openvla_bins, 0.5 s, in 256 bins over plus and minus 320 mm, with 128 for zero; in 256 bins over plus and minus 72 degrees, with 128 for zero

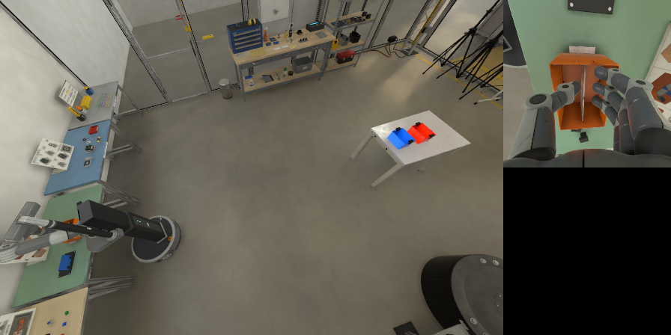R -1953 693 1704, -2 53 85, -96 23 -17, 19, tips 0 -23 176, 30 20 178, 0 20 178, -30 21 178. Base. Camera 2584, -9 -50 -86

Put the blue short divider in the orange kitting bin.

143 165 110 128 129 128 34 128 128 128 128 128 128 128 128 128 128 128 128 128 128 128
